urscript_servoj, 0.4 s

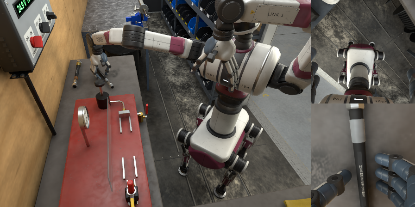R joints 133 23 -77 85 62 -70 -79, 371 -705 22, -1 0 -100, 93 -37 -1, 34, tips 0 -26 145, 23 26 147, 0 26 147, -23 26 147. L joints 170 9 66 82 -29 -93 151, 460 0 333, 0 0 -100, 0 -100 0, 126, tips 0 76 145, 23 -74 147, 0 -74 147, -23 -74 147. Torso joints 124. Camera 1071 182 751, -61 -43 -67, -57 82 0
servoj([2.3216, 0.4007, -1.3401, 1.4903, 1.0865, -1.2258, -1.3725]) # right
rq_move(186) # right
set_thumb([0.000, -0.026, 0.145]) # right
set_index([0.023, 0.026, 0.147]) # right
set_middle([0.000, 0.026, 0.147]) # right
set_ring([-0.023, 0.026, 0.147]) # right
servoj([2.9610, 0.1581, 1.1484, 1.4375, -0.4977, -1.6270, 2.6324]) # left
rq_move(0) # left
set_thumb([0.000, 0.076, 0.145]) # left
set_index([0.023, -0.074, 0.147]) # left
set_middle([0.000, -0.074, 0.147]) # left
set_ring([-0.023, -0.074, 0.147]) # left
set_torso([0.124])

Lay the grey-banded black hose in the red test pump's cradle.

servoj([2.3179, 0.4027, -1.3321, 1.4930, 1.0896, -1.2169, -1.3750]) # right
rq_move(201) # right
set_thumb([0.000, -0.021, 0.145]) # right
set_index([0.023, 0.020, 0.146]) # right
set_middle([0.000, 0.020, 0.146]) # right
set_ring([-0.023, 0.020, 0.146]) # right
